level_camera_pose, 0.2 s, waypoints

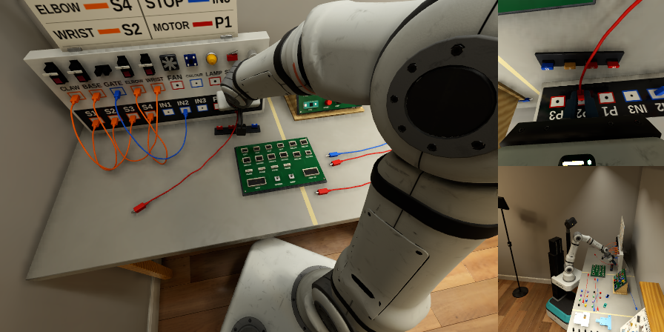R -40 433 516, -11 79 60, -98 0 -18, 12. Base. Head 21 56. Camera 498, 0 83 56, 100 0 0
R490608379489579560402500482012 B500500500 E500500

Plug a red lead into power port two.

R489608381489579561402500482000 B501500500
